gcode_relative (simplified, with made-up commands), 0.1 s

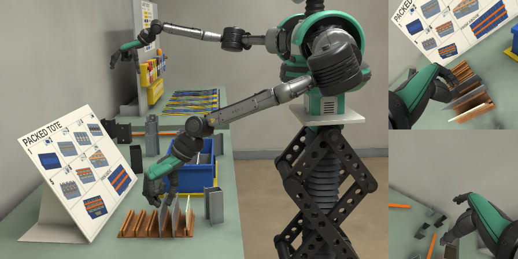R 726 -349 331, 20 -2 -98, 97 -9 21, 96, tips 15 -12 123, 23 106 124, 6 106 125, -10 40 66, -21 39 59. L 479 437 71, -1 1 -100, -100 1 1, 11, tips 15 -33 125, 24 -60 126, 6 -60 126, -10 -40 66, -22 -39 59. Base. Camera 329 1396 507, 6 -97 -25, -100 -5 -4

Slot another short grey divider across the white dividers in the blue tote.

T2 G91 G1 X0.4 Y0.1 Z-1.2 A0.0 B0.0 C0.0 S1.3
T2 M100 (thumb) 0.0 -1.4 0.0
T2 M100 (index) 0.0 1.4 0.0
T2 M100 (middle) 0.0 1.4 0.0
